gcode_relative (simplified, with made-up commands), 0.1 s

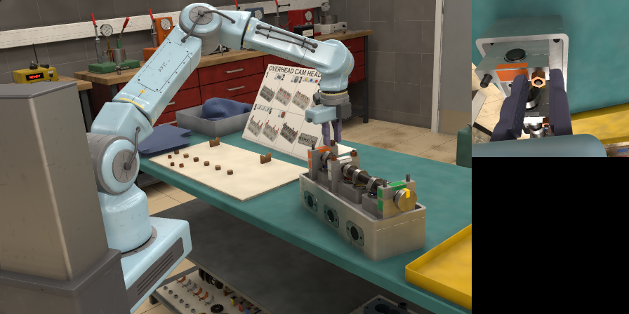R 491 -378 168, 1 0 -100, 79 -62 1, 23. Base. Camera -688 -627 535, 87 39 -32, 38 -92 -9

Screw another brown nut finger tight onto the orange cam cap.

G91 G1 X-0.1 Y2.3 Z-0.9 A-0.1 B0.2 C12.0 S23.3
